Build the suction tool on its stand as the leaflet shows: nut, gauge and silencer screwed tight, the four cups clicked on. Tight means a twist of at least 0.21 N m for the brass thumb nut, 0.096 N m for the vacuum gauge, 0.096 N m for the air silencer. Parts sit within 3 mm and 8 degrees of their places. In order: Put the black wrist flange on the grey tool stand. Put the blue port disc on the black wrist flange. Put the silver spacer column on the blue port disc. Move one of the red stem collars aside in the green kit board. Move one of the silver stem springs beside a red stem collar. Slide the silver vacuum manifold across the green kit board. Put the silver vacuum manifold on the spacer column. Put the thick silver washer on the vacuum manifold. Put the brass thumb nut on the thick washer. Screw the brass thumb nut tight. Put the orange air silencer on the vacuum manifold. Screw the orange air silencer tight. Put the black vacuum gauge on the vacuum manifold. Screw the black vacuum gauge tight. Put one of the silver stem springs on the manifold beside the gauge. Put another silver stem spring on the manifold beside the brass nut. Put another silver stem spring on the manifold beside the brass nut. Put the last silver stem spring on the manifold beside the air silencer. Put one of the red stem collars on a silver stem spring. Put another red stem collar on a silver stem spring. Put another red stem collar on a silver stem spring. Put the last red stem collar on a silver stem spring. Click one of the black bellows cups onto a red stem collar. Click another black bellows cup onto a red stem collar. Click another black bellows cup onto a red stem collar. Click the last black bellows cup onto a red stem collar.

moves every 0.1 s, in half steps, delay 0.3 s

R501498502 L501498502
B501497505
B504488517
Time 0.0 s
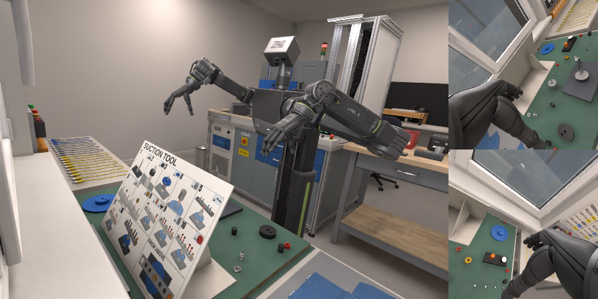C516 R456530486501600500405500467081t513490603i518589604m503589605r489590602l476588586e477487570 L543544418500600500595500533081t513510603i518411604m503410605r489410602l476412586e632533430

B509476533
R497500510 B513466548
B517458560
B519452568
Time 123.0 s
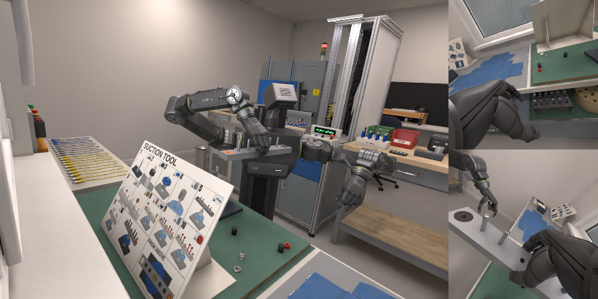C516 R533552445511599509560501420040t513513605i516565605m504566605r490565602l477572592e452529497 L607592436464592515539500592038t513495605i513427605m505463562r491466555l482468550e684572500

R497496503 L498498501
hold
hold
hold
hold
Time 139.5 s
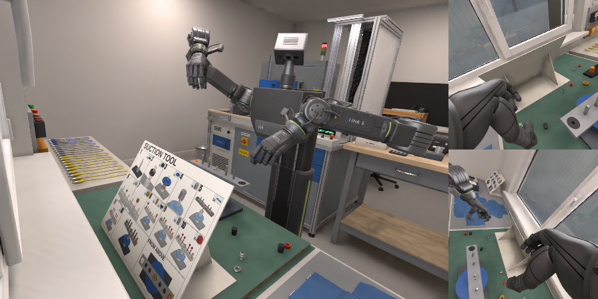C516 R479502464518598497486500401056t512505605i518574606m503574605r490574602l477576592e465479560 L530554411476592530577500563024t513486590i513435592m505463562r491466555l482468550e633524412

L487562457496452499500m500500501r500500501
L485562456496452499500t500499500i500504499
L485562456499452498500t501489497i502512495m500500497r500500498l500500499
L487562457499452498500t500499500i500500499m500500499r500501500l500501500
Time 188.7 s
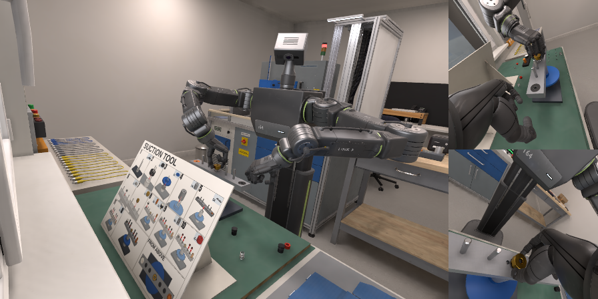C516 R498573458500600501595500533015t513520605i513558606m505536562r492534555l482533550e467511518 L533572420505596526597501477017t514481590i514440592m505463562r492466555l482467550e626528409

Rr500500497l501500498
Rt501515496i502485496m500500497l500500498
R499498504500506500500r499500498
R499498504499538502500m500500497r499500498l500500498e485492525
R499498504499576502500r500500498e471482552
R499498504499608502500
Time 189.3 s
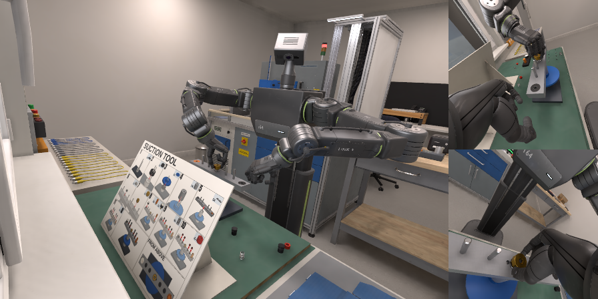C516 R498573458500600501595500532012t513521604i512556605m505536558r492534552l483533547e467511518 L533572420505596526597501477017t514481590i514440592m505463562r492466555l482467550e626528409

R499498504500622500500m500500498r500500498l500501498e468458580
R499498504498626499500
R499498504499626498500e486440567
R499498502497626497500i502485495m500501498r500501498l500501498
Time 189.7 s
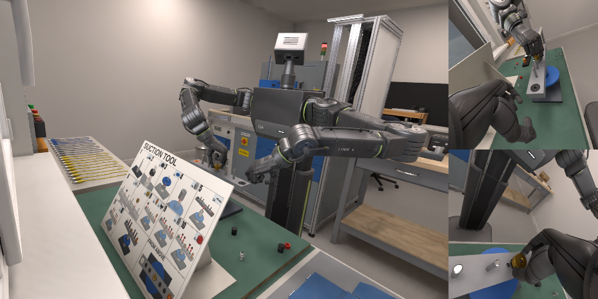C516 R498573458499600501600501492012t511522604i513556606m506536556r492534550l482533546e464508525 L533572420505596526597501477017t514481590i514440592m505463562r492466555l482467550e626528409

R501498502497620497500e551366497
R501496504497586497500
R499496504498548499500
Rt504515496i502486496r500501500
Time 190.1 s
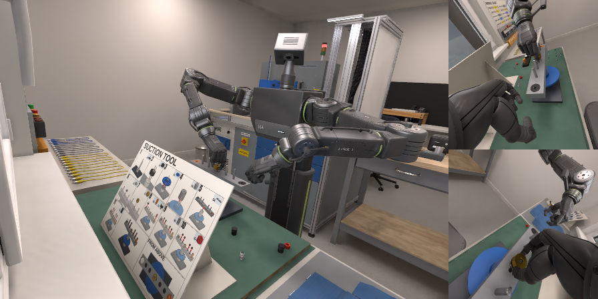C516 R498573458499600502576502435012t511522604i513556606m506537554r492534548l482534544e461498536 L533572420505596526597501477017t514481590i514440592m505463562r492466555l482467550e626528409

hold
hold
hold
Rt501507498i501493498
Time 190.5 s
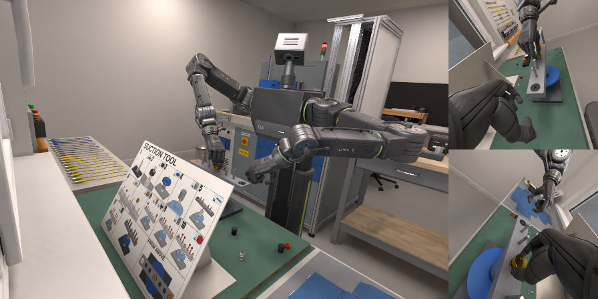C516 R498573458501600501547500412013t511521604i513555605m506537553r492535547l482535543e469482533 L533572420505596526597501477017t514481590i514440592m505463562r492466555l482467550e626528409

Rt499500500i500499500
Rt500499500i500501500
Rt500498500i500501500
Rt500498500i500502500
Rt500497500i500502500
Rt500496500i500505500m500499504r500500501l500500502
Rm500499506r500499505l500499502
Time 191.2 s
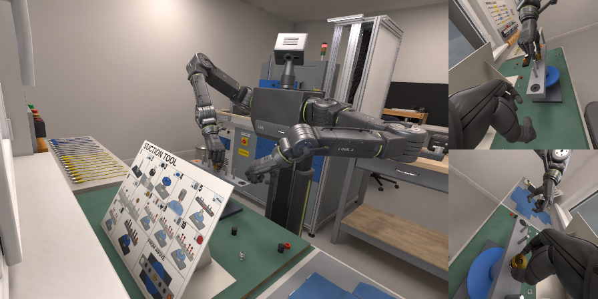C516 R498573458500600501547501412016t512519604i512558606m506537553r492535547l482535543e469482533 L533572420505596526597501477017t514481590i514440592m505463562r492466555l482467550e626528409

Rt501499500m500499507l500498505
Rm500500505r500499503l500499503
Rm500500504r500500502
Rl501500501
R503500503500478500500r500500503l501499503
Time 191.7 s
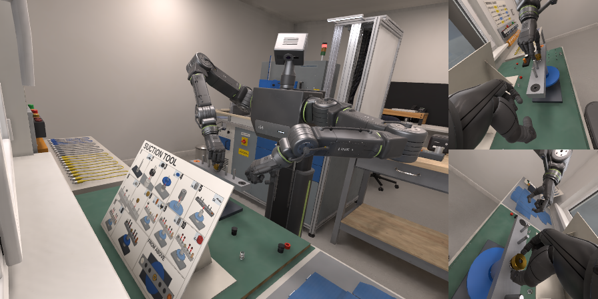C516 R498573458500600501547501412021t512516604i512563606m506536558r492534551l482534545e469482533 L533572420505596526597501477017t514481590i514440592m505463562r492466555l482467550e626528409

R503500503500442500500r500500502l501499502e437612532
R499500504500406500500e433650525
R493500504501386498500r500500501l500500501
R495500505499378498500e487614463
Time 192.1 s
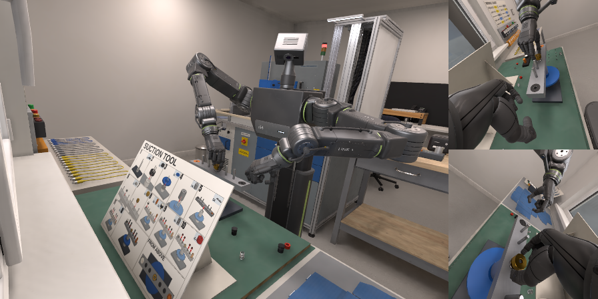C516 R498573458500600501549501413021t513516604i512563606m506536562r492534553l482533548e468483533 L533572420505596526597501477017t514481590i514440592m505463562r492466555l482467550e626528409

R501498504499374496500
R505498504499374498500e529554417
R505498504501374498500e545526405
R504498501501396498500e549500414
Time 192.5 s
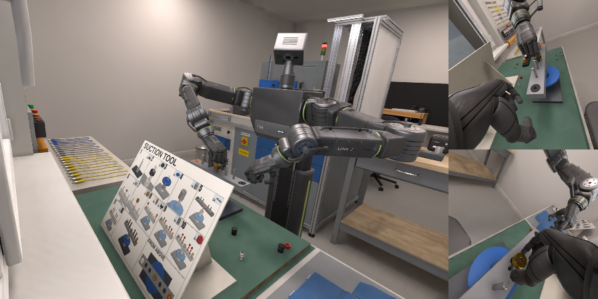C516 R497573458499600501588502452021t513516604i512563606m506536562r492534555l482532550e460505534 L532572420505596526597501477017t514481590i514440592m505463562r492466555l482467550e626528409

R502498501500434500500
hold
R501498504
hold
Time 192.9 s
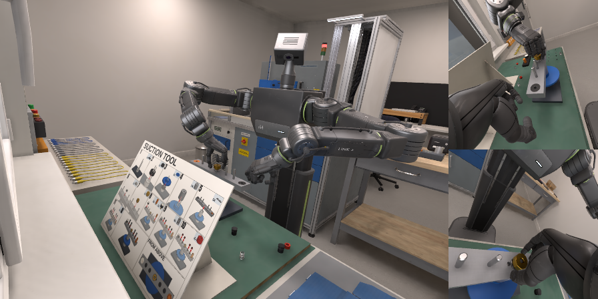C516 R498573458500600500599500512021t513516604i512563606m506536562r492534555l482532550e465511522 L533572420505596526597501477017t514481590i514440592m505463562r492466555l482467550e626528409

hold
Rt500503500i500495499
Rt500508500i500493499
Rt500505500i500494500
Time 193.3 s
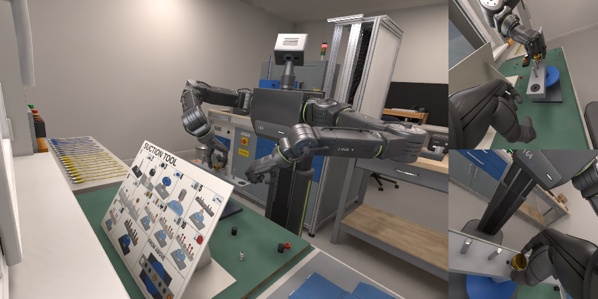C516 R498573458500600500595500532021t513516604i512563606m506536562r492534555l482532550e467510519 L533572420505596526597501477017t514481590i514440592m505463562r492466555l482467550e626528409

Rt500504500i500496500
Rt500502500i501498500
Rt500507498i501494498m500500499r500500499l500501499
R501498502500506500500t501512497i502489497m500500497r500500497l500500498
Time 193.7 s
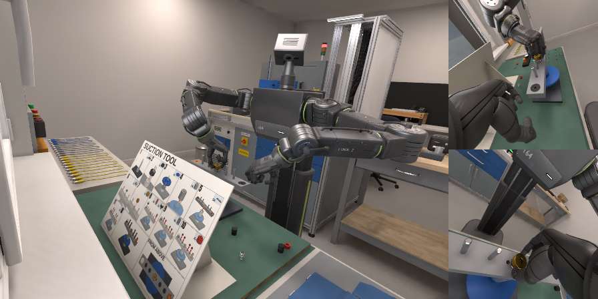C516 R498573458500600500595500532014t513520605i512558605m506536562r492534555l482532550e467510518 L533572420505596526597501477017t514481590i514440592m505463562r492466555l482467550e626528409

R501500502500538500500t501514496i502488496l501500498
R501498504500576500500i502487497m500500497l501500498e471484552
R501498504500606500500m500500497r500500498l501500498
R501498504500620500500i501488497r499500498l500500498
R499498504499624498500t503513497m500500497r499500498l500500498e475452576
